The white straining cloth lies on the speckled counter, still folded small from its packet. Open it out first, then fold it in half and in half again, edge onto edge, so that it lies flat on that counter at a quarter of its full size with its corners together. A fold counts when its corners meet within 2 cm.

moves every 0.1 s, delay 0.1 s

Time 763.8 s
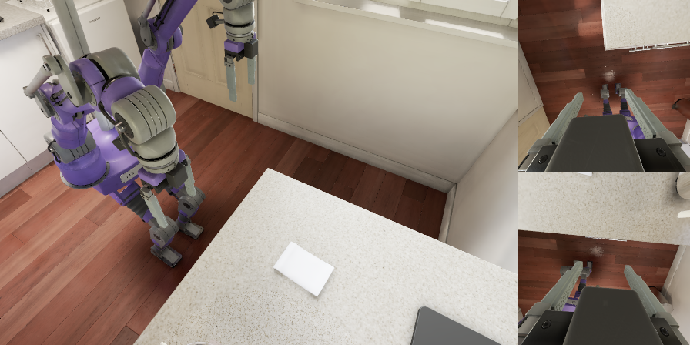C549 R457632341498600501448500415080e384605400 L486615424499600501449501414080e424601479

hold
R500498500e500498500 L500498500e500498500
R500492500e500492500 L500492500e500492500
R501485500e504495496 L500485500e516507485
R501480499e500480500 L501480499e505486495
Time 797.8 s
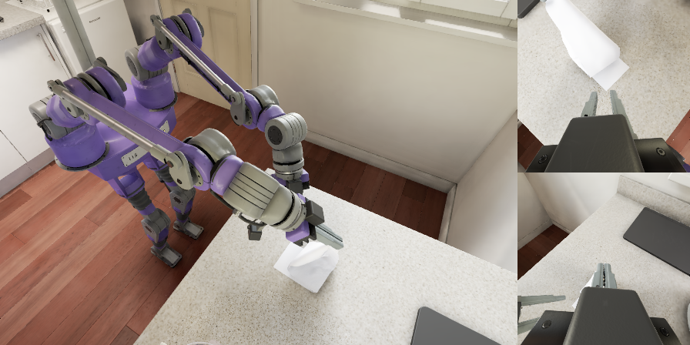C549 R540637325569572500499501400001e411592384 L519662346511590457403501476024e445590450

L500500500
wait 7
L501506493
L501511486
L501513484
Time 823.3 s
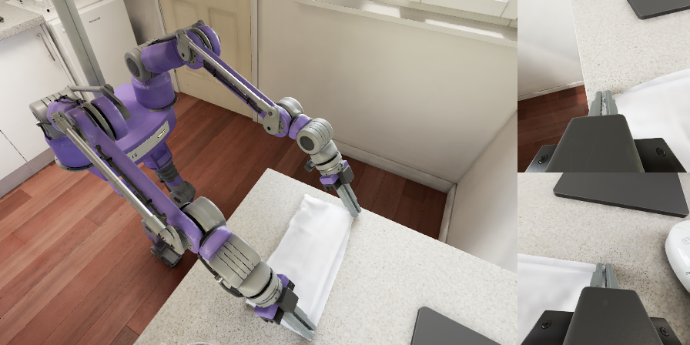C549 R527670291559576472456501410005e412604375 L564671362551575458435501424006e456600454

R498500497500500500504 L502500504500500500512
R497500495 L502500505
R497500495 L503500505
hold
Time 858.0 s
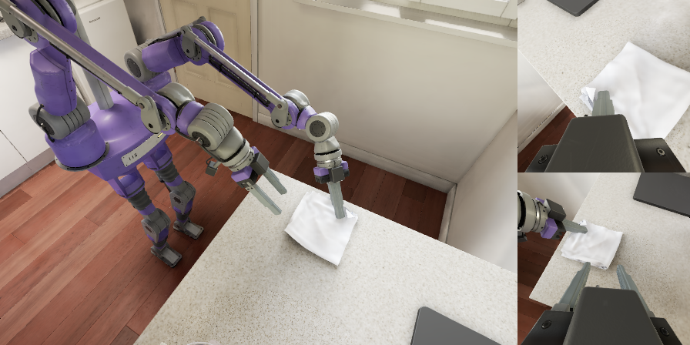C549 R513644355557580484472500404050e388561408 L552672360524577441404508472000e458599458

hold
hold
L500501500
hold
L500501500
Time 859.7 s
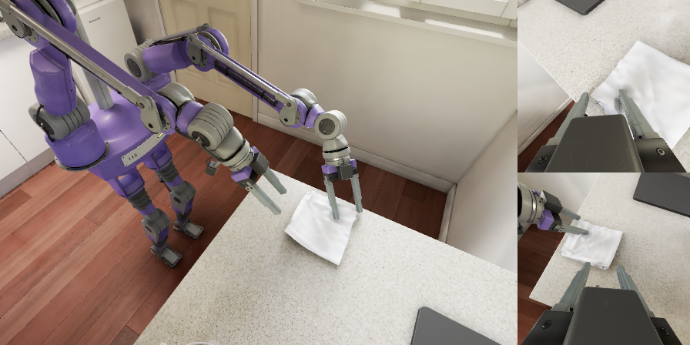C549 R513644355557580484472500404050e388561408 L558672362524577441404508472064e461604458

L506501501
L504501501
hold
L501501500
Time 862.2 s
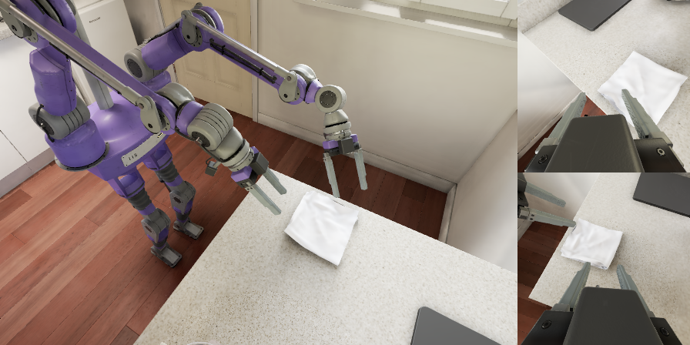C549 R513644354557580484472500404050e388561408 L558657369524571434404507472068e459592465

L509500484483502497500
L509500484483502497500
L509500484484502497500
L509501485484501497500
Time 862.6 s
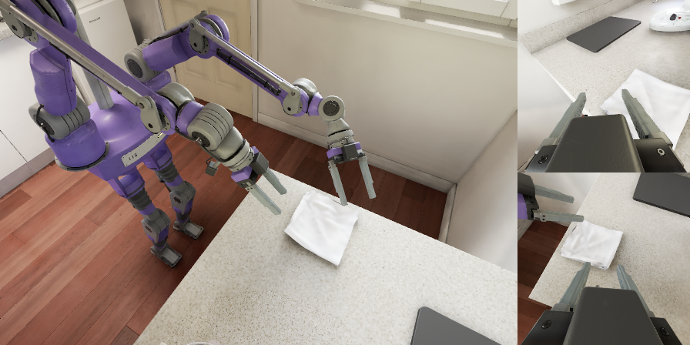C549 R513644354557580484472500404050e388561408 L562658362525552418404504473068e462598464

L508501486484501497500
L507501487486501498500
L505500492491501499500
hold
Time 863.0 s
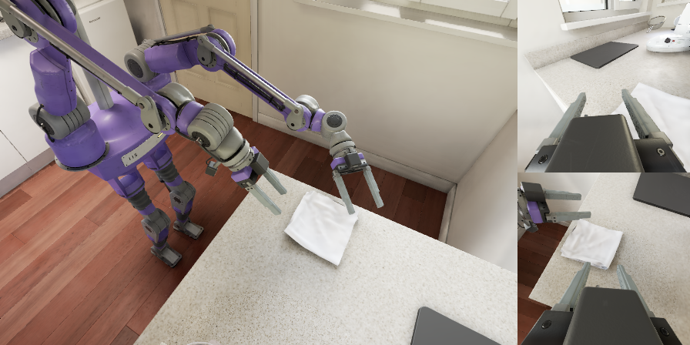C549 R513644354557580484472500404050e388561408 L566658356525532409404502474068e466608463

hold
hold
L499501502501501500460
L496503510503505500460
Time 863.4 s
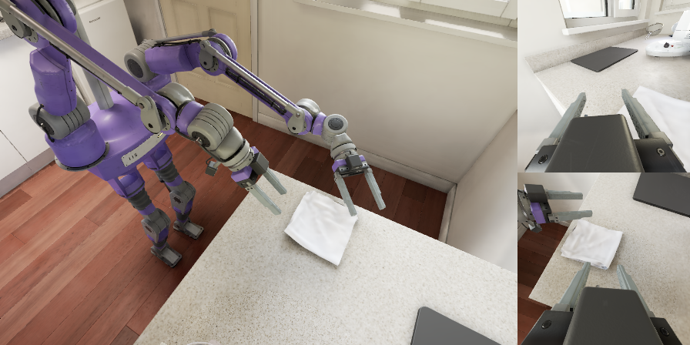C549 R513644354557580484472500404050e388561408 L566658355525529408403501474068e467609463

L494506520506510501460
L492508527507514501460
L492509529508515501469
L492512524506512501500
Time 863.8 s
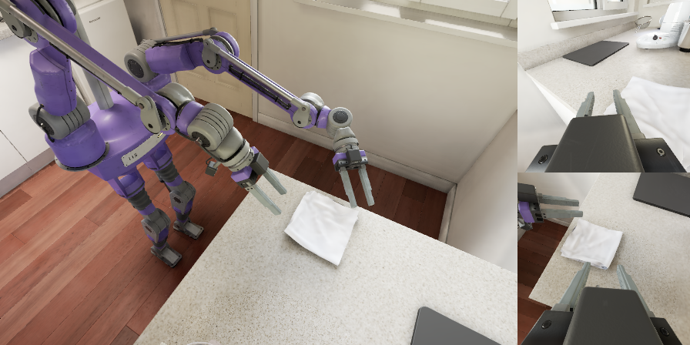C549 R513644354557580484472500404050e388561408 L564660362513535407401502487028e469610466

L494514518504509501500
L495516509
L498516503501502500500
L498514499
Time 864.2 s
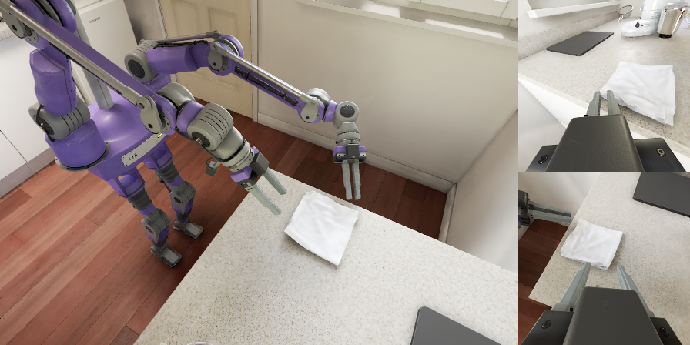C549 R513644354557580484472500404050e388561408 L562666371501541409400501500012e472613469

L499511499
hold
L500502500
hold
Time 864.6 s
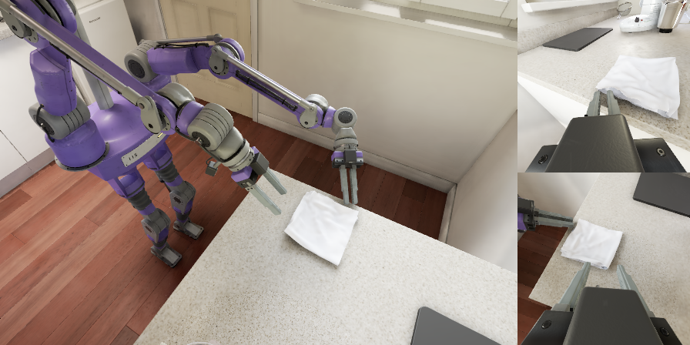C549 R513644354557580484472500404050e388561408 L561670370500542409400501501012e472616468

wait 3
L502500498
L503501496
L502501494
L501500493
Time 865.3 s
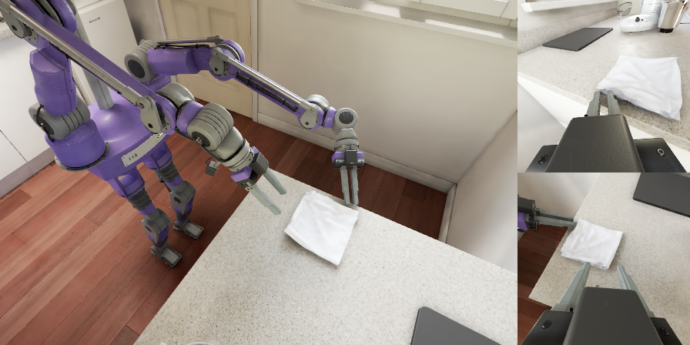C549 R513644354557580484472500404050e388561408 L562671370500542409400501501012e472617468

L500500493
L500500494
hold
hold
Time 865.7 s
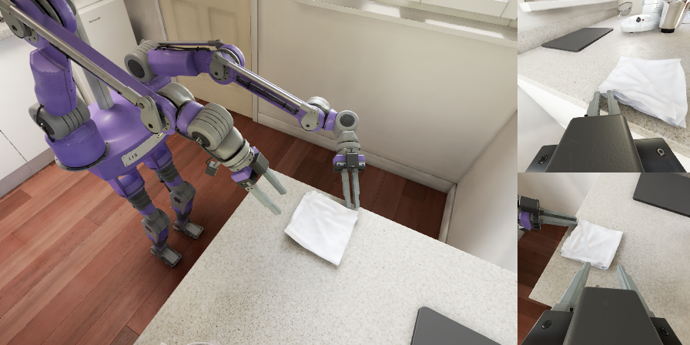C549 R513644354557580484472500404050e388561408 L562671367500542409400501501012e472620467

hold
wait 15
L500501498500500500497
L500501497500500500488
hold
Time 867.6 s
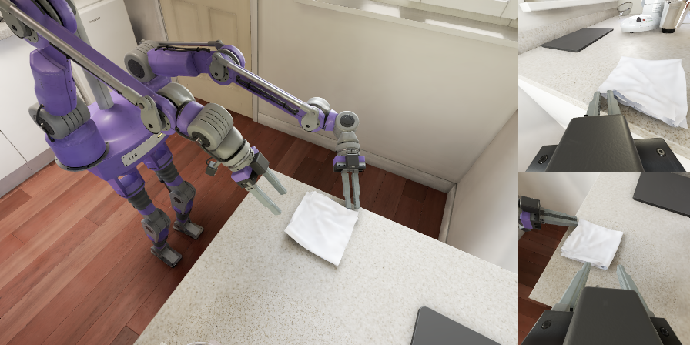C549 R513644354557580484472500404050e388561408 L562671366500542409400501501009e472620467

hold
hold
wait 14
L503499499500497500500
L506499499501494500500
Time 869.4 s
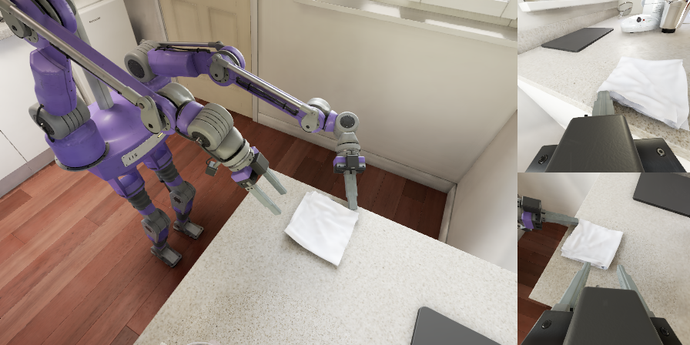C549 R513644354557580484472500404050e388561408 L562671366500542409400501501000e472621466

L506499499501493500500
L506499499500493500500
hold
L501500500500498500500
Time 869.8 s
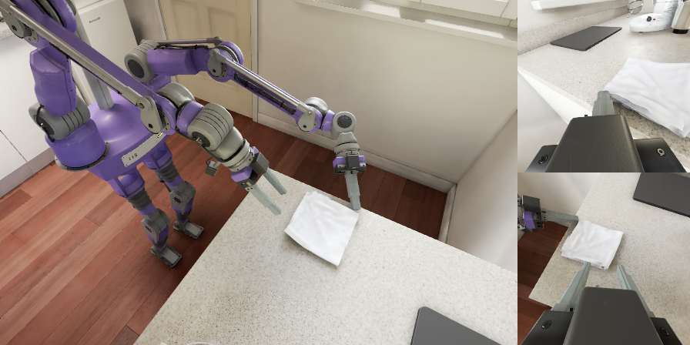C549 R513644354557580484472500404050e388561408 L564670365508542410400501491000e471616466

hold
hold
hold
L501500500
L501499501
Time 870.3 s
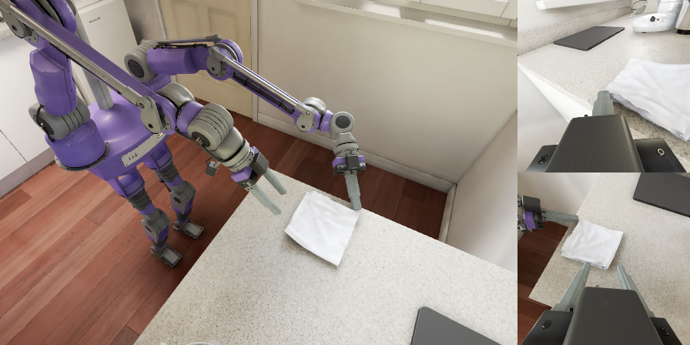C549 R513644354557580484472500404050e388561408 L565670365510542410401501490000e471615466

L500498505
L500496509500500500514
L499494510
L499494508
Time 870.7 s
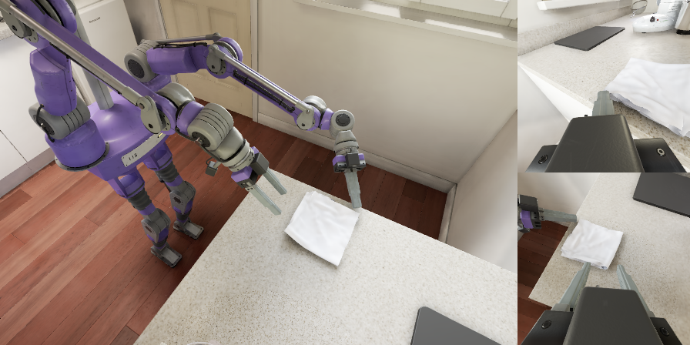C549 R513644354557580484472500404050e388561408 L565669367510542410401501489000e471614467

L499496504
hold
hold
hold
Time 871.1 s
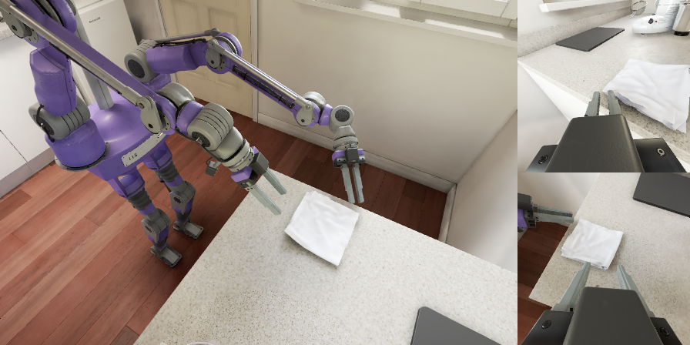C549 R513644354557580484472500404050e388561408 L564668369510542410401501490014e470611468

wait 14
L499495502506500501506
L498490504512500501500
L497487504514500501500
L497488503514500502500
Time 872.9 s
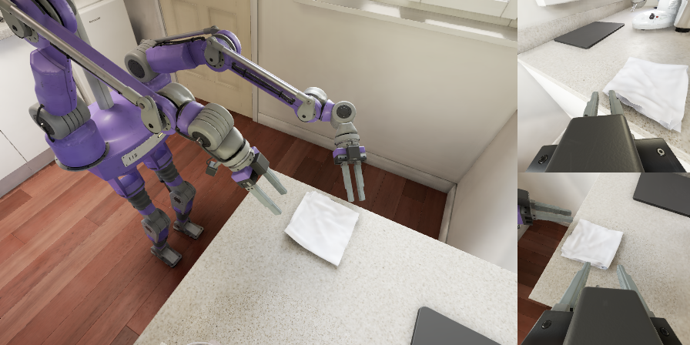C549 R513644354557580484472500404050e388561408 L564666370510550414401501490020e469608468

L498489503514500502500
L498490504513500501500
L499494503508500501500
hold
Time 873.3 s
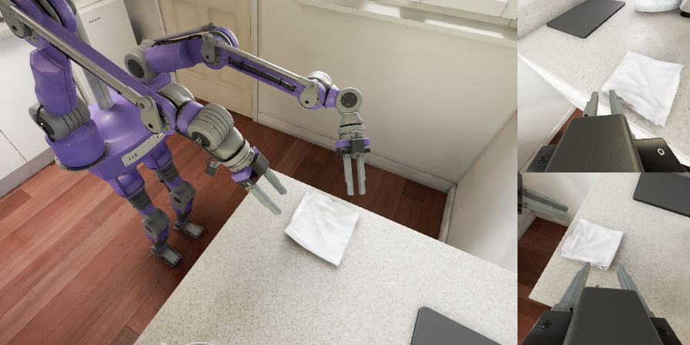C549 R513644354557580484472500404050e388561408 L563661372508566425401501490020e468606466

L500500500500500500500
hold
L500501499499500500492
L500506498493501499500
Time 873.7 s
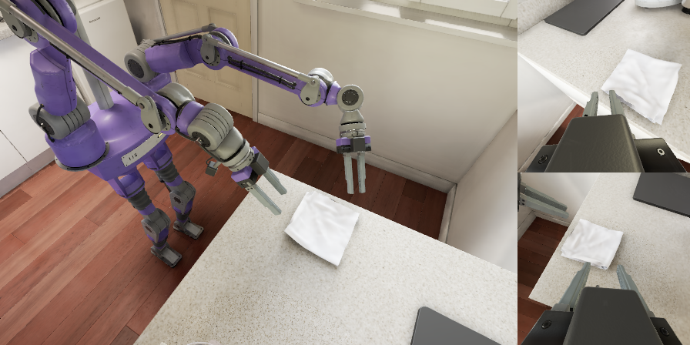C549 R513644354557580484472500404050e388561408 L563660372508568427400501490020e468607466

L499511498487502499500
L499514498484503499500
L499514497484503499500
L499514495486502499500
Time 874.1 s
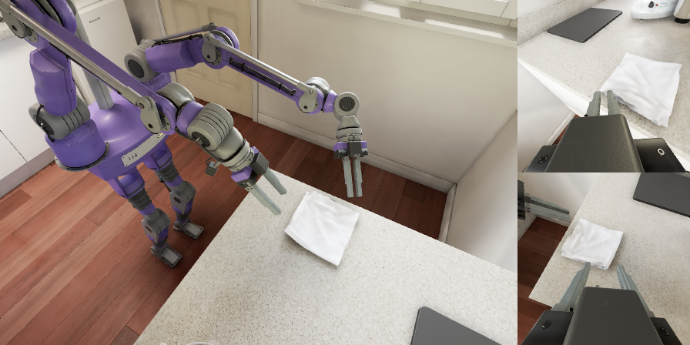C549 R513644354557580484472500404050e388561408 L563664371507556417400501492012e469607468

L499513494490502499500
L500511491494501499500
L500508489
L500505489
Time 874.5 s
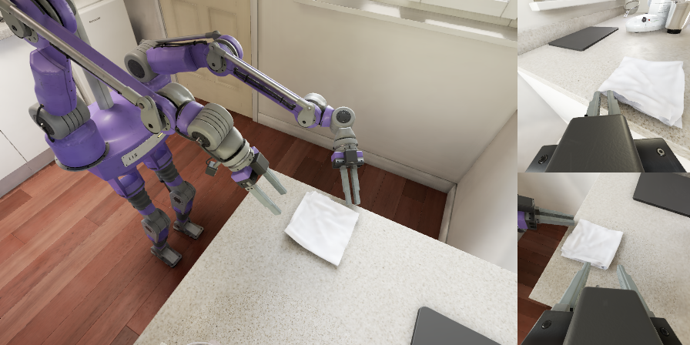C549 R513644354557580484472500404050e388561408 L562670368505542409400501495012e471614468

L500502491
L500501495
L500500498
hold
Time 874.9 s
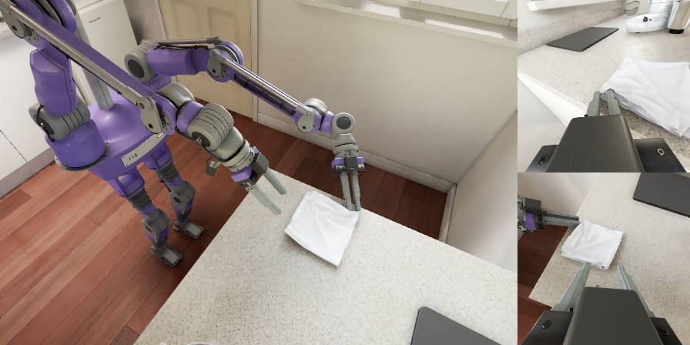C549 R513644354557580484472500404050e388561408 L562671365505542409400501495012e471617466

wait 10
L500500499500500500496
L500500498500500500488
hold
L501501499500499500500
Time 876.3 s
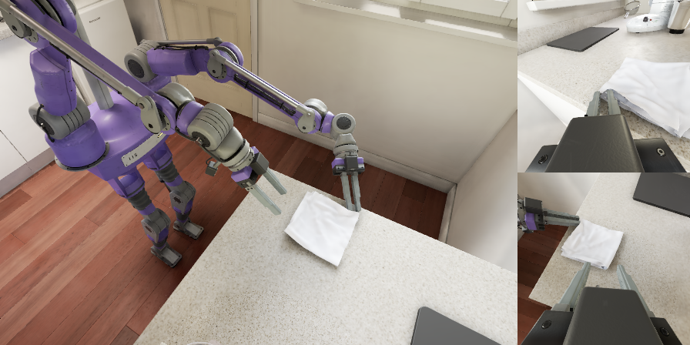C549 R513644354557580484472500404050e388561408 L562671364505542409400501495011e471618466

hold
L500500500500499500500
L502499499500496500500
L504499499500494500500
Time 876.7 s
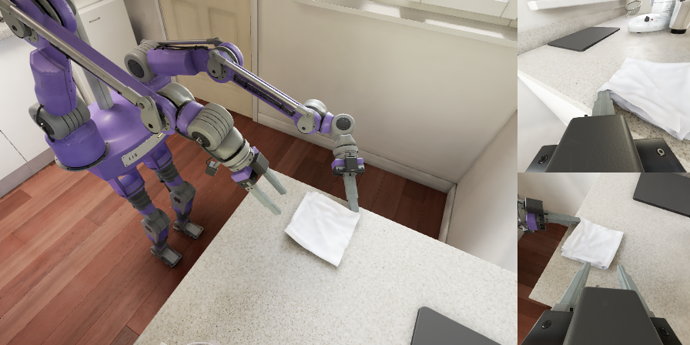C549 R513644354557580484472500404050e388561408 L563671364506542409400501494000e471617466

L505499499500494500500
L505500499500495500500
hold
hold
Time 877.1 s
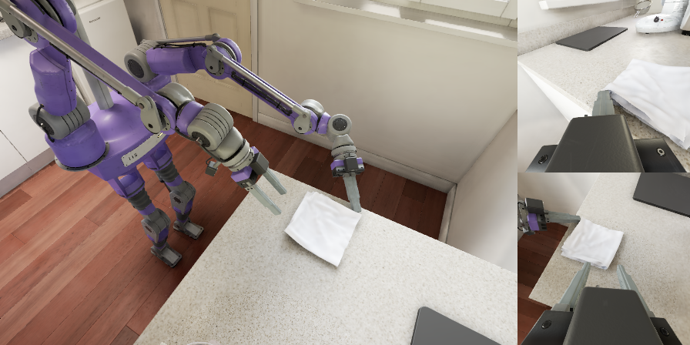C549 R513644354557580484472500404050e388561408 L564671363514542410401501485000e470614465

hold
hold
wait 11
L500500500500500500514
L500500500500500500507
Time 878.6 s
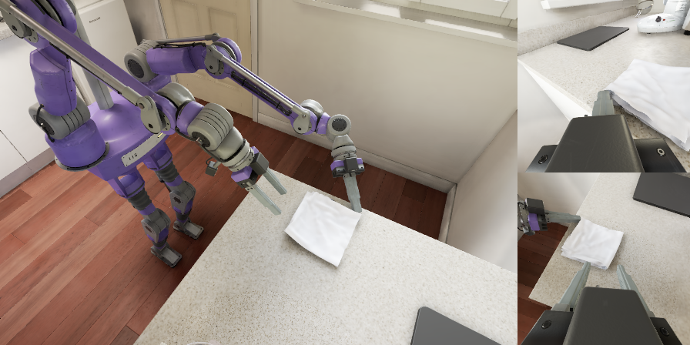C549 R513644354557580484472500404050e388561408 L565671363514542410401501485000e470614465

hold
hold
hold
L500499503
L500498507500500500512
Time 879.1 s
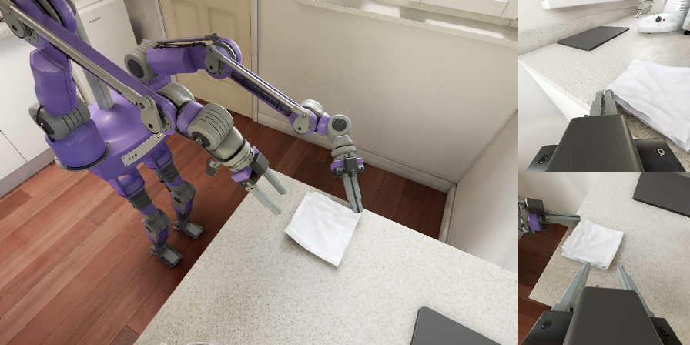C549 R513644354557580484472500404050e388561408 L565671363514542410401501485004e470614465

L500495512
L500492514
L500494510
hold
